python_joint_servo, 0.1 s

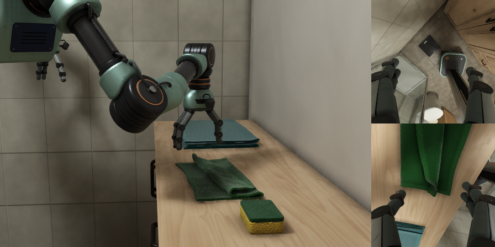R joints 0 39 117 -137 110 43, 401 -364 76, 1 1 -100, -91 42 -1, 111, tips 0 -64 146, 12 64 147, -12 64 147. L joints -25 136 122 -62 45 -59, 411 361 215, 0 0 -100, 0 -100 0, 126, tips 0 75 145, 12 -74 147, -12 -74 147. Torso joints 818. Camera -521 -1102 348, 75 64 -19, 65 -76 0
right.servo_j([0.006, 0.682, 2.042, -2.396, 1.918, 0.749])
right.gripper.move(0.111)
right.move_thumb(0.000, -0.064, 0.146)
right.move_index(0.012, 0.064, 0.147)
right.move_middle(-0.012, 0.064, 0.147)
left.servo_j([-0.441, 2.379, 2.128, -1.086, 0.784, -1.027])
left.gripper.move(0.126)
left.move_thumb(0.000, 0.075, 0.145)
left.move_index(0.012, -0.074, 0.147)
left.move_middle(-0.012, -0.074, 0.147)
torso.move(0.818)

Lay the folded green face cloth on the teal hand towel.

right.servo_j([-0.007, 0.748, 2.034, -2.334, 1.881, 0.605])
right.gripper.move(0.126)
right.move_thumb(0.000, -0.074, 0.146)
right.move_index(0.012, 0.073, 0.147)
right.move_middle(-0.012, 0.074, 0.147)
